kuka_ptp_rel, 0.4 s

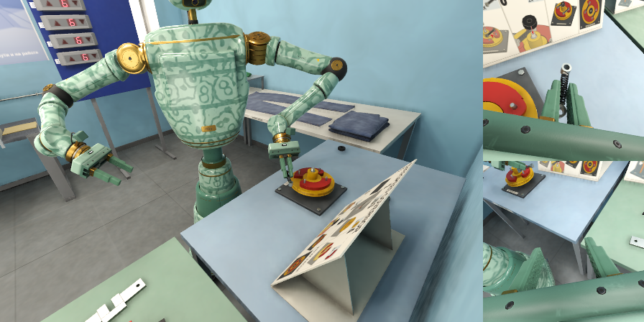R joints 11 73 -28 106 -72 59 -94, 387 -281 231, 21 79 -57, 96 -26 -1, 60. L joints 67 61 -124 126 1 -74 -50, 382 262 132, 77 -7 -64, -11 -99 -2, 11. Torso joints 448. Base. Camera 1026 14 590, -86 11 -50, 17 98 -7

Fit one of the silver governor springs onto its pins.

R: PTP_REL {A1 -0.04, A2 0.05, A3 0.02, A4 0.11, A5 0.00, A6 -0.09, A7 0.08}
L: PTP_REL {A1 0.03, A2 0.10, A3 -0.01, A4 0.05, A5 -0.05, A6 0.07, A7 -0.03}
L: GRIP(0.0)
SET_base({forward -27.0, left 45.1, turn_left 2.12})
